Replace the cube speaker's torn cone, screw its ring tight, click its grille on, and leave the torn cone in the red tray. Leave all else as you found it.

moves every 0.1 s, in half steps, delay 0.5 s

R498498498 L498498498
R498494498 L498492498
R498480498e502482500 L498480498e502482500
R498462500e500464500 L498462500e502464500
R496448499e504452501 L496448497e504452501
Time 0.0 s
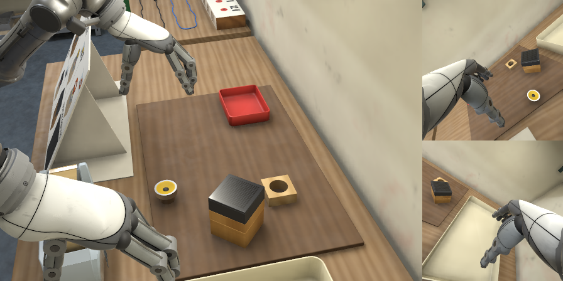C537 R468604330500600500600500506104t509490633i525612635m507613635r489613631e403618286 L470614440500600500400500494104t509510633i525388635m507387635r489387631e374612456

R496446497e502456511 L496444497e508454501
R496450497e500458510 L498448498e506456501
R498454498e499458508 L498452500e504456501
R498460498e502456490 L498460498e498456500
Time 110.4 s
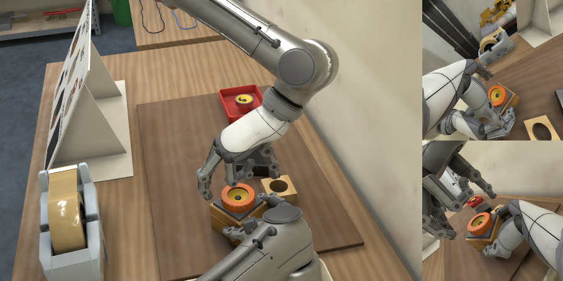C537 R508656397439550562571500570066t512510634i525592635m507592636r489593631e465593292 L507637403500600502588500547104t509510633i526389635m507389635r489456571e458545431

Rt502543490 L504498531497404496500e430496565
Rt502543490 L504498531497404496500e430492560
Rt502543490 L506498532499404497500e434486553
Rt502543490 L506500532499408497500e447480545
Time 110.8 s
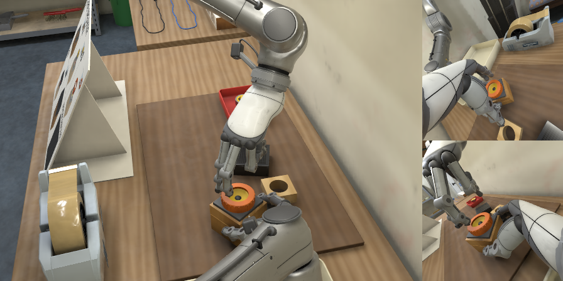C537 R508656397439550562571500570066t512510634i525592635m507592636r489593631e465593292 L508636410500600502540498592103t509509633i526389635m507389635r489456571e447544446

Rt502543490 L504504531500418496500
Rt502543490 L505506530500426496500e460494524
Rt502543490 L506506528500426496500e441538514
Rt502543490 L506510532500424496500e425582501
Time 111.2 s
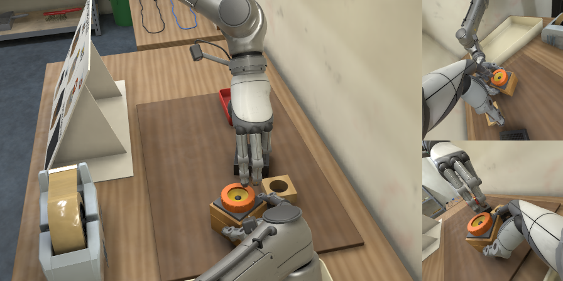C537 R508656397439550562571500570066t512510634i525592635m507592636r489593631e465593292 L510636417499600502472498596103t509509633i526389635m507389635r489456571e433541459

Rt502543490 L509520543500422496500
Rt502543490 L513536561500422496500
Rt502543490 L514548568503436495500
Rt502543490i499474496 L511554557502462496500
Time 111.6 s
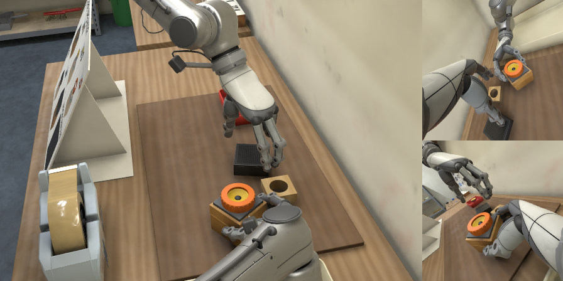C537 R508656397439550562571500570066t512510634i525592635m507592636r489593631e465593292 L512637424498600502425498566103t509509633i526389635m507389635r489456571e423541465

Rt502543490 L506546539502484496500
Rt502543490 L503532524504494497500
Rt502543490 L501518512
Rt502543490
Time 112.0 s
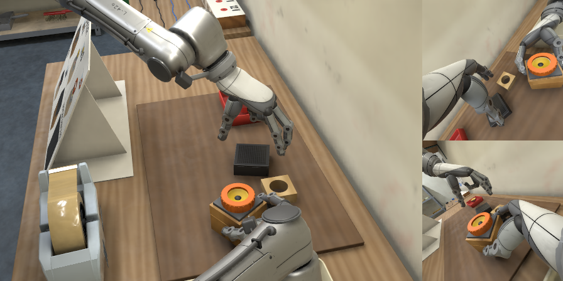C537 R508656397439550562571500570066t512510634i525592635m507592636r489593631e465593292 L514644436499600500402499519103t509509634i526389635m507389635r489456571e411560461

Rt502542490
Rt502542490
Rt502542490
Rt502542490
